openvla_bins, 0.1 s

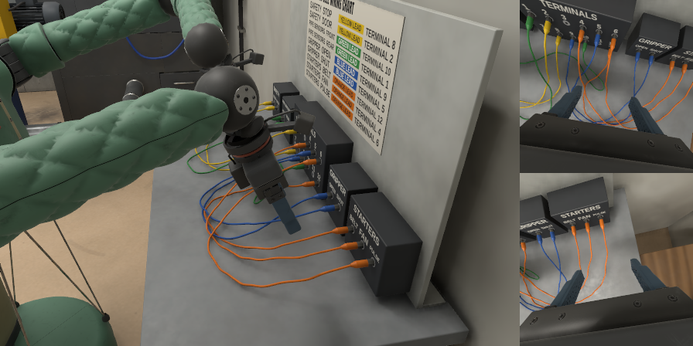R 40 56 653, 41 75 53, 19 50 -85, 85. L -22 -102 925, 41 74 53, 18 50 -85, 85. Base. Camera 600, 0 -86 -51

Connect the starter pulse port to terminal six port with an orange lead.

done
